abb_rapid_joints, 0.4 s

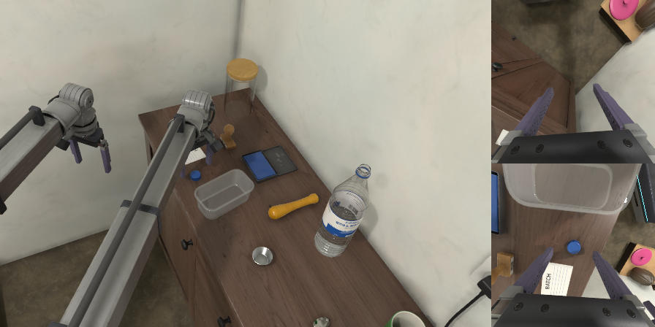R joints -5 222 224 0 -90 -51, 894 -97 42, 0 0 -100, -83 56 0, 80. L joints 0 155 188 0 -90 0, 793 170 42, 0 0 -100, 0 100 0, 80. Torso joints 572. Camera 144 -392 975, 65 13 -74, 31 -95 10
T_ROB_R: MoveAbsJ [-4.9,222.0,223.8,0.2,-89.9,-51.1], vmax, fine, tool0;
T_ROB_R: g_MoveTo 80.0;
T_ROB_L: MoveAbsJ [0.0,155.1,187.6,0.0,-90.1,0.0], vmax, fine, tool0;
T_ROB_L: g_MoveTo 80.0;
Set_torso [571.9];

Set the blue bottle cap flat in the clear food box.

Set_torso [559.2];
